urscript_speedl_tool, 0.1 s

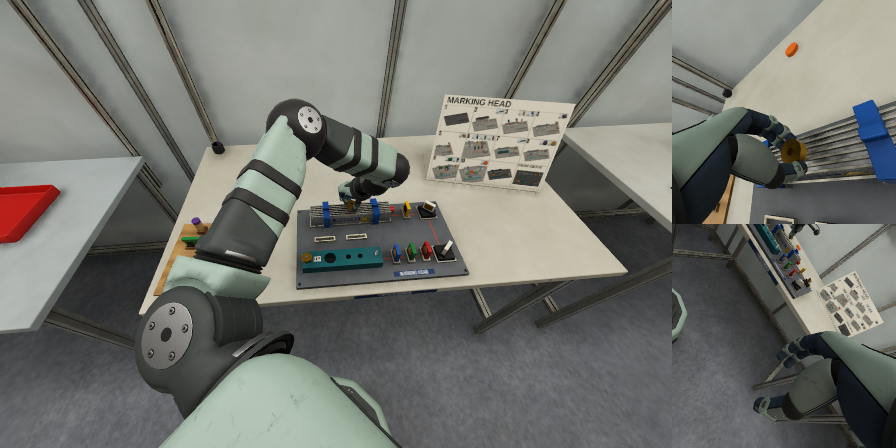R 542 471 -183, 0 100 0, -26 0 97, 51, tips 12 8 104, 20 71 105, 5 71 105, -8 34 56. L 46 562 522, 0 100 1, 58 1 -81, 21, tips 13 -22 104, 21 -56 105, 6 -55 105, -8 -36 47. Base. Head 40 52. Camera 653, 0 79 62, 100 0 0

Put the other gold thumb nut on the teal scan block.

speedl(in_tool([-0.002, -0.003, 0.001, 0.00, 0.00, 0.00]), a=5) # right
rq_move(93) # right
set_thumb([0.000, 0.000, 0.000]) # right
set_index([0.000, 0.000, 0.000]) # right
set_middle([0.000, 0.000, 0.000]) # right
set_ring([0.000, 0.000, 0.000]) # right
speedl(in_tool([-0.041, 0.102, -0.001, 0.01, 0.00, -1.41]), a=5) # left
rq_move(235) # left
set_thumb([0.000, 0.000, 0.000]) # left
set_index([0.000, 0.000, 0.000]) # left
set_middle([0.000, 0.000, 0.000]) # left
set_ring([0.000, 0.000, 0.000]) # left
set_base([0.000, 0.000, 0.00])
set_head([0.00, 0.00])
